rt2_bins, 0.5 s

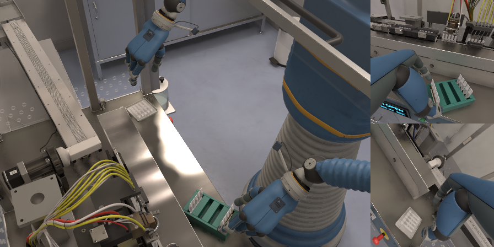R 700 -377 214, 8 -25 -97, 93 36 -2, 58, tips 26 17 198, 26 132 200, 11 70 119, -19 64 106. L 669 266 81, 29 -49 -82, -86 -51 0, 60, tips 25 -16 198, 26 -132 200, 11 -71 110, -18 -65 98. Camera 1086 761 1155, -31 -62 -72, -89 45 0

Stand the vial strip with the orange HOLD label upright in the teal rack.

0 128 128 128 128 128 128 158 128 128 128 128 128 128 128 128 128 128 128 128 114 129 196 128 128 128 156 129 127 128 128 128 128 127 128 134 128 127 132
